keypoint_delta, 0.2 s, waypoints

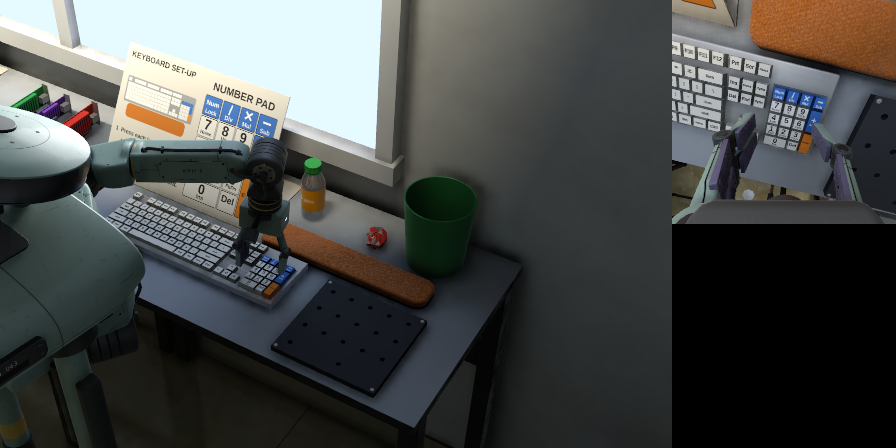R -132 1306 1412, -7 100 3, 95 8 -31, 71. Base. Camera 2169, 1 65 76, 100 -1 0

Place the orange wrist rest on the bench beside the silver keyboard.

R533499512483500474523499522
